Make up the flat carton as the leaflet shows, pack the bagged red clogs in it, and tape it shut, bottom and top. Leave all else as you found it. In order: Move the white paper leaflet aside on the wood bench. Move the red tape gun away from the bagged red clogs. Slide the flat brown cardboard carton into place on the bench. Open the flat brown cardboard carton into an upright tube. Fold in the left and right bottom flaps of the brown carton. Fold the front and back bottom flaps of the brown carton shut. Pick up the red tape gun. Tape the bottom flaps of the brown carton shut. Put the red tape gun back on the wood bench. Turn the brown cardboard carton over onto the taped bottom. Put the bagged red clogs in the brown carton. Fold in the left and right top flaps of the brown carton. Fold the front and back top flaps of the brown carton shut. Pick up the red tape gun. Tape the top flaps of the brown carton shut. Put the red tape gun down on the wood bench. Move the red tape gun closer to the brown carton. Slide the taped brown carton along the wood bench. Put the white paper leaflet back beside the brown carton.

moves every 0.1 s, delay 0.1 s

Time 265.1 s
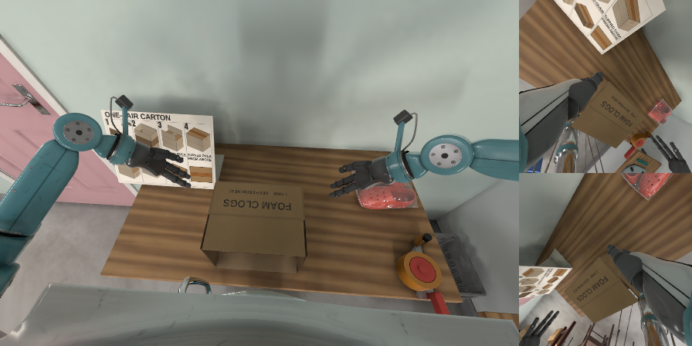C554 R540606324403522512524596517030t556604574i527643597m504653601e625537268 L460604330597522497521404480030t555396574i527356597m504347602e390590262 E504554

R496524478515500499500e505517489 L501524477515500499500
R495521479513500500500e506525484 L500521480514500499500
R495521482513500500500e506535478 L500520483513500499500
R496521483514500499500 L500521482513500499500
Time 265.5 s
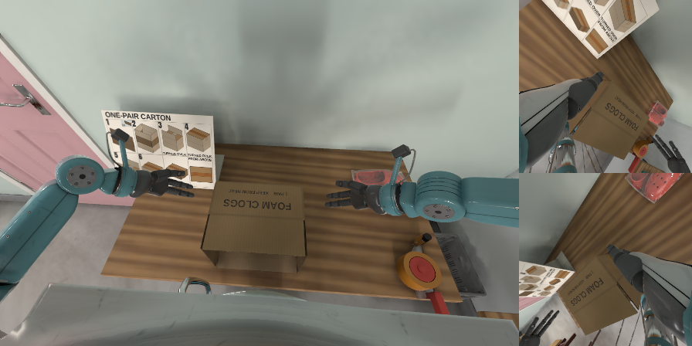C554 R538616316403521516525590536030t556604574i527643597m504653601e627545263 L460614322598521501520411460030t555396574i527356597m504347602e389593246 E504554

R496521482515500499500 L500522480514499499500
R496520482515500499500 L500523480514499499500
R496520483513500499500 L501521482513500499500
R496519485512500499500 L501519484512500499500
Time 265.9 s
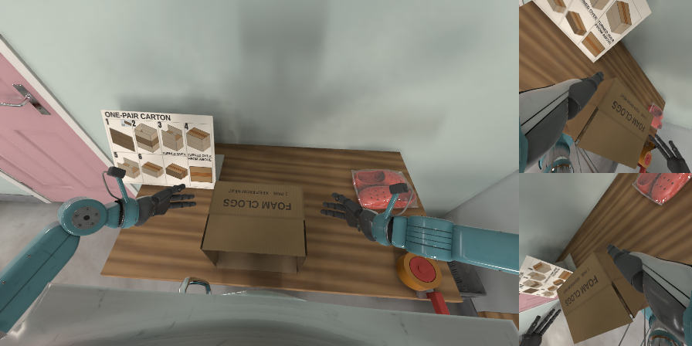C554 R536624309404518520526580554030t556604574i527643597m504653601e628561252 L460623314598519506519420443030t555396574i527356597m504347602e391594230 E504554

R495520485513500499500 L501520485512500499500
R494523485514500500500 L501523485513500499500
R494526485515500500500 L502525485514500498500
R493530486516501499500 L503529486516500498500
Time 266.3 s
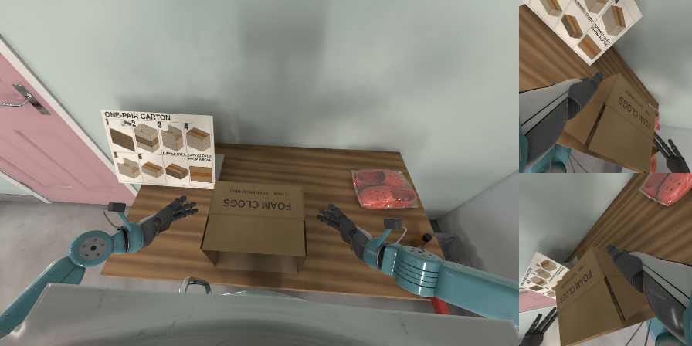C554 R534633303404515522526567569030t556604574i527643597m504653601e625576237 L461632307598516509517432428030t555396574i527356597m504347602e395594218 E504554

R493533488517501499500 L504534488518500499500
R494536489518501498500 L504538491518499500500
R496537490518501498500e436537453 L505539492518500500500
R496538492518501499500e437530471 L507538493519500499500
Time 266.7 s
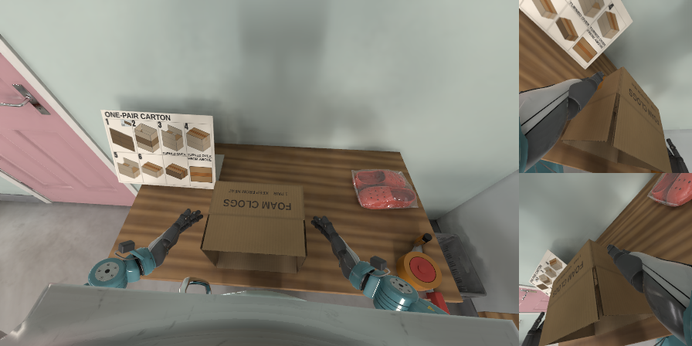C554 R531647298404511525528547584030t556604574i527643597m504653601e607595214 L462647303599511513517452414030t555396574i527356597m504347602e406599211 E504554

R495536495519501499500e439526487 L510536492519500499500e545519510
R487527495514501499500e450519497 L514526494515500500500e526512512
R479515497508500499500e466512502 L518515495509500501500e512506508
R477506500m500500501 L520507497e505502503
